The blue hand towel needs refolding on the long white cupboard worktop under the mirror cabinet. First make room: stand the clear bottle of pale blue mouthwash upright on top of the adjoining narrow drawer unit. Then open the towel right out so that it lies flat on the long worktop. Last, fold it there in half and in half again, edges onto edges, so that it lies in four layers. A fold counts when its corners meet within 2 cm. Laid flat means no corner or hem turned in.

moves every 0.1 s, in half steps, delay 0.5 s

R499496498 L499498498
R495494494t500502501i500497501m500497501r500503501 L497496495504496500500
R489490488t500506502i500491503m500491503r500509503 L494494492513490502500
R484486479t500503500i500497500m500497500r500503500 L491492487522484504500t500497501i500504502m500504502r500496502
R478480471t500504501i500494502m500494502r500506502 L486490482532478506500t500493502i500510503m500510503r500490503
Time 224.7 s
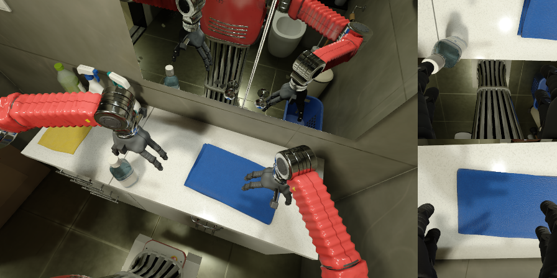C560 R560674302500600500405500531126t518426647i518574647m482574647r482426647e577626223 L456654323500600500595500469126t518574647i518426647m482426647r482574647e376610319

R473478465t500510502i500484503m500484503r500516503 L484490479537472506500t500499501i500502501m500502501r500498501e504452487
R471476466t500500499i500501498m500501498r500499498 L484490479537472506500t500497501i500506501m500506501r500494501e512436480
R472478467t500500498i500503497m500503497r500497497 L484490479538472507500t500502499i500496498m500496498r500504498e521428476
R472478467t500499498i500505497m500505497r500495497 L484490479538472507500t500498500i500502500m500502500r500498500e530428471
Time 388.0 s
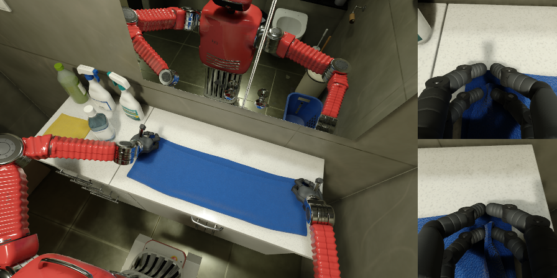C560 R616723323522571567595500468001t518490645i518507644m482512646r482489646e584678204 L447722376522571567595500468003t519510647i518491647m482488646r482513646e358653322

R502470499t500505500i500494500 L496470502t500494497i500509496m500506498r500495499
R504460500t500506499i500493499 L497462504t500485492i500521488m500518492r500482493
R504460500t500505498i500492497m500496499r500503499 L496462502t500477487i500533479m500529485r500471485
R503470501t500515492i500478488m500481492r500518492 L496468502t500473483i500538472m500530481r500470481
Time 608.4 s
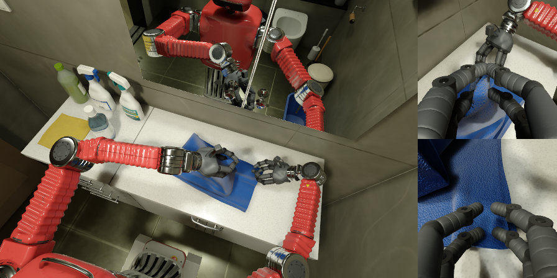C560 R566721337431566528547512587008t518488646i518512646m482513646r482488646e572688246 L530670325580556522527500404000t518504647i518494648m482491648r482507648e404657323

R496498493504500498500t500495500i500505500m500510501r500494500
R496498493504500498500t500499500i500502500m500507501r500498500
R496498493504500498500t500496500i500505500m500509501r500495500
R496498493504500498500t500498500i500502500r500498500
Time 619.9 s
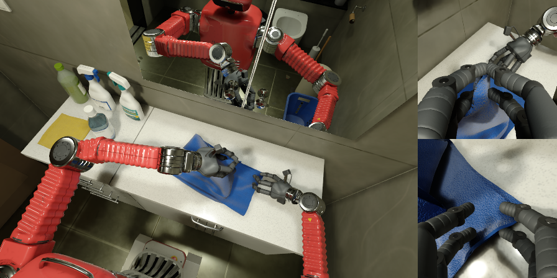C560 R568721328441558557581544539030t518477647i518523647m482523646r482477646e582690214 L530670325580556522527500404000t518504647i518494648m482491648r482507648e404657323

R528490497506496490500
R520486490508492489500t500496500i500505500m500504500r500496500
R507484483510488488500t500499500i500501500m500501500r500499500
R501482479511484487500t500496500i500504500m500504500r500496500
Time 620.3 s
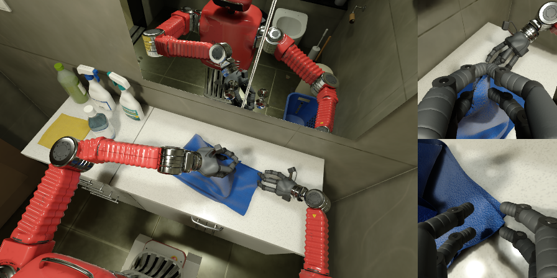C560 R574720330442558557581542540031t518476647i518524647m482524646r482476646e582691219 L530670325580556522527500404000t518504647i518494648m482491648r482507648e404657323

R498482479511482487500t500499500i500501500m500501500r500499500
R497484477511482487500t500496500i500505500m500505500r500495500
R495484478511482487500t500499500i500501500m500501500r500499500
R497482477511482487500t500496500i500504500m500504500r500496500
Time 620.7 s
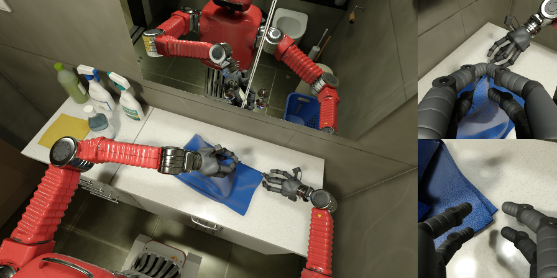C560 R579719329444560558583535545038t518473647i518527647m482527647r482474646e582690220 L530670325580556522527500404000t518504647i518494648m482491648r482507648e404657323

R497482477511482487500t500499500i500501500m500501500r500499500
R497482477512482489500t500496500i500504500m500504500r500496500
R495484478512482489500t500499500i500501500m500501500r500499500
R498484479510484488500t500496500i500504500m500504500r500496500
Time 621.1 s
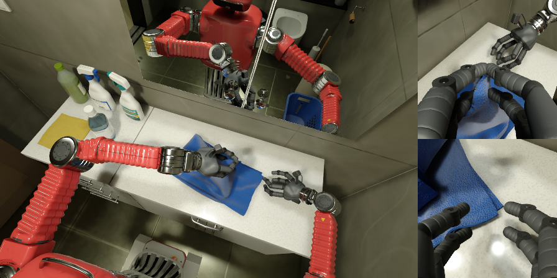C560 R578716325443560555579522557044t518470647i518530647m482530647r482470647e582689217 L530670325580556522527500404000t518504647i518494648m482491648r482507648e404657323

R499484480510486488500t500499500i500501500m500501500r500499500
R497488486507488492500t500496500i500505500m500505500r500495500
R497492490504492495500t500493500i500507500m500507500r500493500
Rt500492500i500509500m500509500r500491500
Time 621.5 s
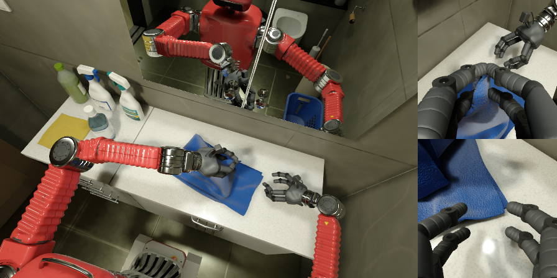C560 R578713321441561553573512567048t518468647i518532647m482532647r482469646e583688214 L530670325580556522527500404000t518504647i518494648m482491648r482507648e404657323

hold
hold
hold
hold
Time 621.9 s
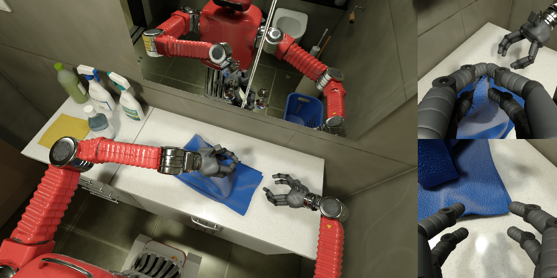C560 R577710317440562551565501576055t518464647i518535647m482535647r482465646e583687211 L530670324580556522527500404000t519504647i518494648m482491648r482507648e404657323

R509500486505498506500t500498500i500502500m500502500r500498500
R519502476511498512500
R533508463515496519500t500496500i500504500m500504500r500496500e500502470
R537510458518496522500t500498500i500501500m500502500r500498500e501508475
R533508463517496520500t500496500i500504500m500504500r500496500e500514482
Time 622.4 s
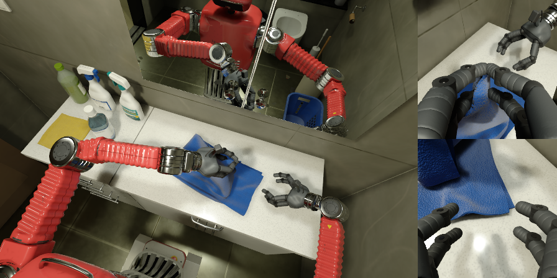C560 R577710317440562551565500576070t518458647i518543647m482543647r482457646e583687211 L530670325580556522527500404000t518504647i518494648m482491648r482507648e404657323

R522506473513496516500t500496500i500504500m500504500r500496500e496526493
R517504480508496512500e491546505
R515504481508498512500e490552507
R519504476509498513500t500498500i500502500m500502500r500498500e486558512
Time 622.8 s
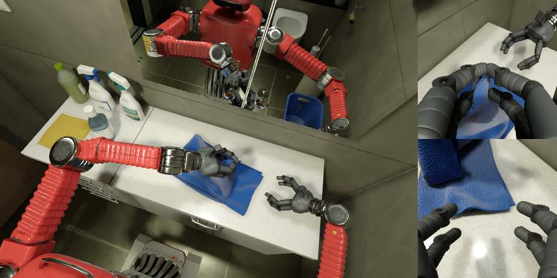C560 R581711313434553554563500577074t518455647i518545647m482545647r482455646e583688208 L530670324580556522527500404000t518504647i518494648m482491648r482507648e404657323

R524504472512496514500t500497500i500503500m500503500r500497500e482564521
R525508469513496516500e478564527
R522508473510498515500i500502500m500502500r500498500e481552528
R513504482507498510500t500499500i500502500m500502500r500498500e487532523
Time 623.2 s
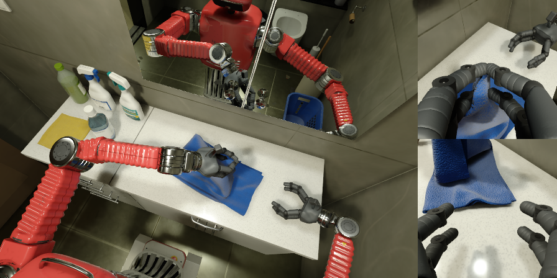C560 R586713307427539557561500579082t518451647i518549647m482549647r482451647e583693206 L530670325580556522527500404000t518504647i518494648m482491648r482507648e404657323

R504500491505498504500m500501500e492516515
Rr500499500
hold
hold
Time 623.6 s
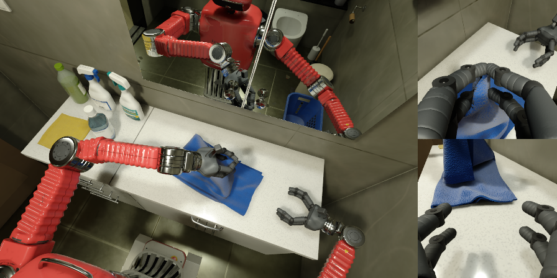C560 R591714301423527558560500580087t518448647i518551647m482551647r482449647e579706209 L530670325580556522527500404000t518504647i518494648m482491648r482507648e404657323

hold
hold
hold
hold
